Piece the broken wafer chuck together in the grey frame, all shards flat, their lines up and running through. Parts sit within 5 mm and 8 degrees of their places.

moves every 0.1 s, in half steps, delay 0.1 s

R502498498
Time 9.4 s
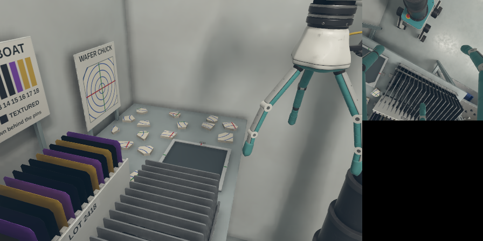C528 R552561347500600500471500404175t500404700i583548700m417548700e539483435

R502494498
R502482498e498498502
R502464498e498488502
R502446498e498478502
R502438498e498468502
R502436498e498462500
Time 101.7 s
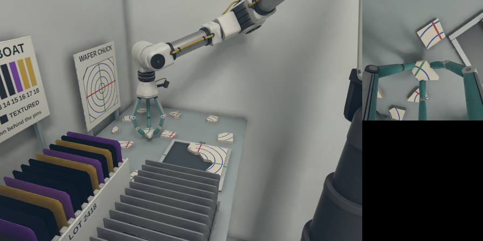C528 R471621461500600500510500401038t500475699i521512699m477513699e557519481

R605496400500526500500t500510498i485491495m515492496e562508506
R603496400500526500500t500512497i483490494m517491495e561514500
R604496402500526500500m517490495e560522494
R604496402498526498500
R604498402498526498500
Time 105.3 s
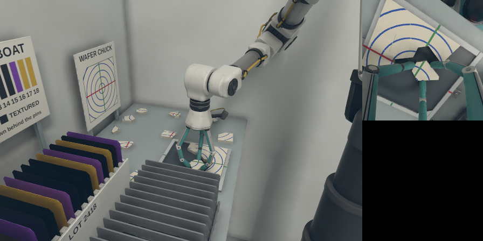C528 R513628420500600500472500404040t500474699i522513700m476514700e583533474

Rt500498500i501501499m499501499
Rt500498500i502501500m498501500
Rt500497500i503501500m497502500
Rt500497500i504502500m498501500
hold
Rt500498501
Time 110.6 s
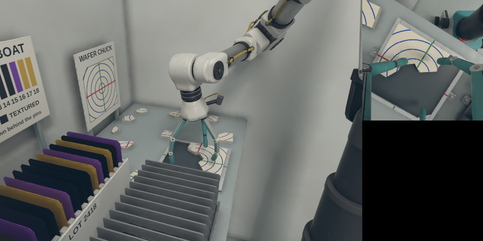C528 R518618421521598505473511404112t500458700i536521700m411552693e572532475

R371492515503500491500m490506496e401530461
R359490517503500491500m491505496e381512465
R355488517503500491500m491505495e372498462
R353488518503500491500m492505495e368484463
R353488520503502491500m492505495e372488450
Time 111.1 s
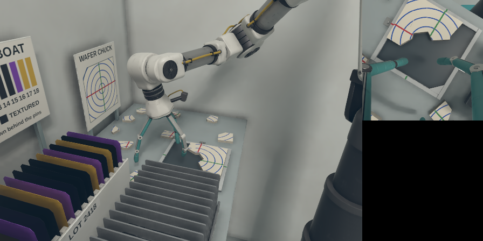C528 R491617425528596507474514405128t500458700i536521700m390564683e552537468

R353488520503502491500m493504495
R355488519503502493500m495503496
R359486519503500493500
R373488517503500493500
R391488514
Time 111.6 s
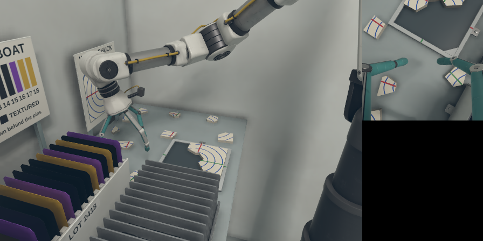C528 R463616429534594508474517405135t500458700i536521700m381569677e527536454

R418490509502500498500
R444492507502500500500
hold
R488496502
hold
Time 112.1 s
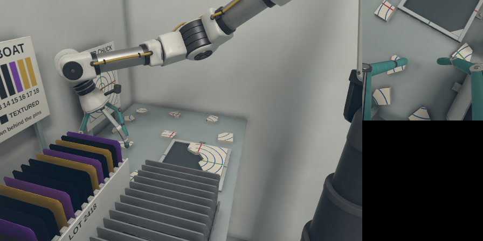C528 R449615431537593508474518405135t500458700i536521700m381569677e512533442

hold
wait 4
R506496499
hold
hold
hold
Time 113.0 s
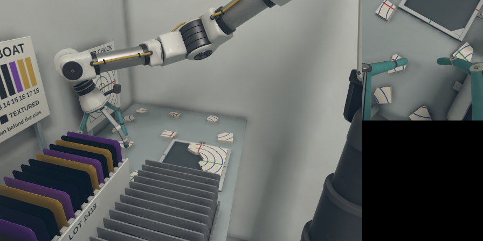C528 R448615431536593508474519405135t500458700i536521700m381569677e512532442

hold
R502504498
R502512498
R502524498
R504530499
R504528499
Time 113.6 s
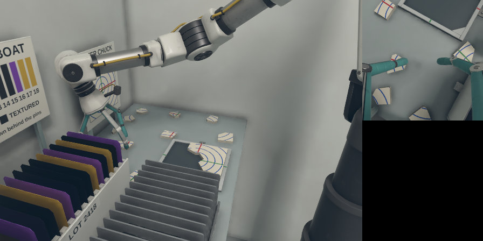C528 R448617431536593508474519405135t500458700i536521700m381569677e512533441

R504520499
R502510500
R504506499m499500500
R506504501
R511502504m498500500
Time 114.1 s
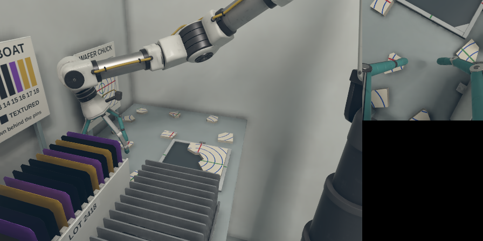C528 R448620431535593508474518405135t500458700i536521700m381569677e512534440

R520500509501500496500
R529500514m501498501
R535500519m493503493
R538500520m493502493
R535498519m497500497
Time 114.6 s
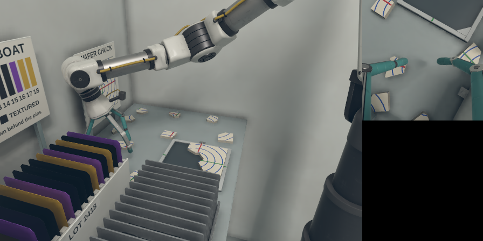C528 R451621433535593508474518405140t500458700i536521700m375572672e515535443

R531498513m496502496
R522496511m494505493
R517496507m495506493
R509480503m500502499
R506466499m506497506
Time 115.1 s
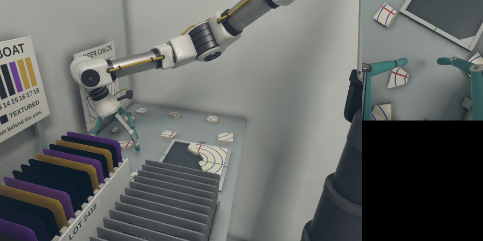C528 R456621436536593509474519405146t500458700i536521700m367577663e520535448

R504458499m505496506
R504458499m506495507
R504470499m508495508
hold
hold
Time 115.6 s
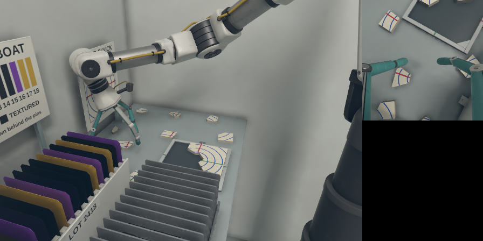C528 R457615437536593509474519405138t500458700i536521700m376571673e520533450

hold
hold
R502498498500508502500
R500500498501520506500
R500504500502544512500
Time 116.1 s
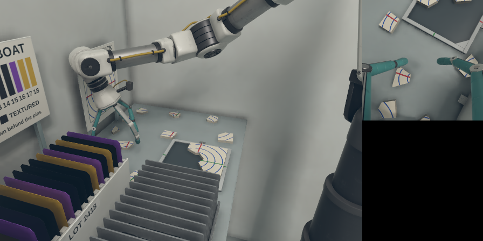C528 R457614436536593508472519406135t500458700i536521700m380569677e520533450

R498508502503564516500
R498512502503580516500
R498512502502584514500
R498512500500578512500
R498510500499568508500
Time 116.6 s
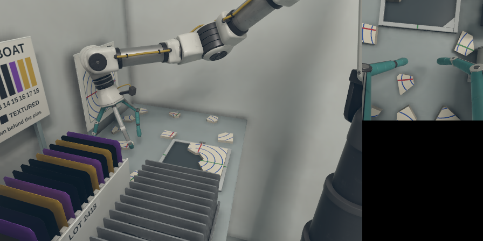C528 R455617436528596495432516428135t500458700i536521700m380569677e526536453

R500506500499552506500
R500504500498536502500
hold
hold
hold
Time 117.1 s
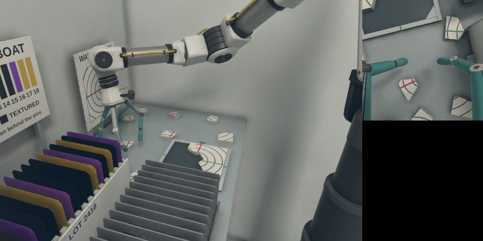C528 R454619436522596486414513451135t500458700i536521700m380569677e530538454

hold
R504504497
R502512500500500502500
R502524500
R502530500
R502526500
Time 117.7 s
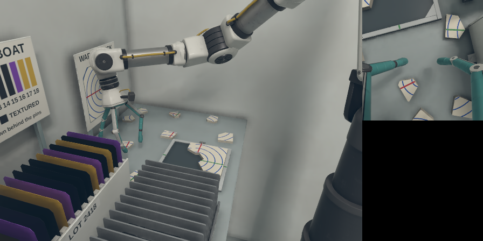C528 R454621436522597486413513452135t500458700i536521700m380569677e530539454

R502520500
hold
R504504497m500499500
R507502495
R511500490m501499501
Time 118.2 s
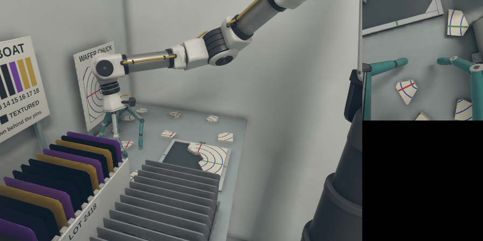C528 R454625436521597486413512452136t500458700i536521700m380569677e530540453

R517500481m502499502
R526500472m504499503
R530500463m506498505
R534498458500500498500m508497507
R533498456m509496507
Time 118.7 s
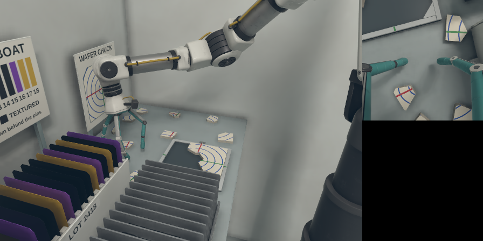C528 R457625432521597487413512452136t500458700i536521700m379570676e533541453

R534498458m509496507
R530500463
R527500469m504498503
R522500476m501499501
R517498481m498500499
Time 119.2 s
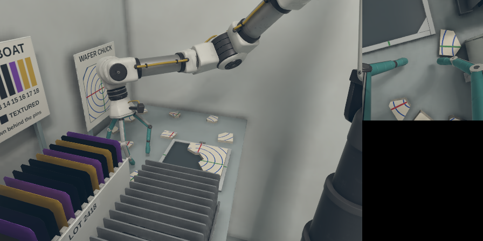C528 R462625425520597487413512452133t500458700i536521700m383568679e537543454

R510484488m497500498
R507468493m497500499
R504458497m499501499
R502458500m501500501
R502470500m502500501
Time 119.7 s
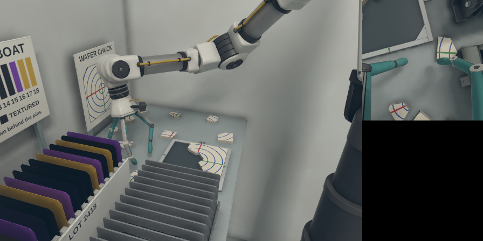C528 R464621423521597487413513452137t500458700i536521700m378569676e538543455

hold
Rm501500500
hold
hold
hold
hold
